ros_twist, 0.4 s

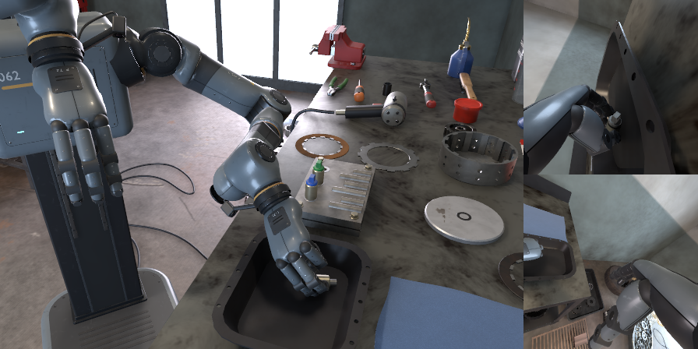R 494 33 254, 0 0 -100, 100 0 0, 96, tips 17 -13 122, 29 106 124, 6 107 125, -18 107 121. L 601 319 22, 38 50 -78, -88 45 -14, 17, tips 17 -31 123, 25 -64 124, 6 -63 124, -14 -42 56. Camera 1045 9 556, -77 37 -53, 43 90 0

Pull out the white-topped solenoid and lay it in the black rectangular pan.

right_twist: {linear: {x: 0.000, y: 0.000, z: 0.000}, angular: {x: 0.00, y: 0.00, z: 0.00}}
right_gripper: {position: 0.096}
right_thumb: {thumb_x: 0.000, thumb_y: 0.000, thumb_z: 0.000}
right_index: {index_x: 0.000, index_y: 0.000, index_z: 0.000}
right_middle: {middle_x: 0.000, middle_y: 0.000, middle_z: 0.000}
right_ring: {ring_x: 0.000, ring_y: 0.000, ring_z: 0.000}
left_twist: {linear: {x: 0.000, y: 0.000, z: 0.000}, angular: {x: 0.00, y: 0.00, z: 0.00}}
left_gripper: {position: 0.017}
left_thumb: {thumb_x: -0.011, thumb_y: 0.094, thumb_z: 0.045}
left_index: {index_x: 0.005, index_y: -0.053, index_z: 0.019}
left_middle: {middle_x: 0.000, middle_y: -0.047, middle_z: 0.021}
left_ring: {ring_x: 0.000, ring_y: 0.000, ring_z: 0.000}
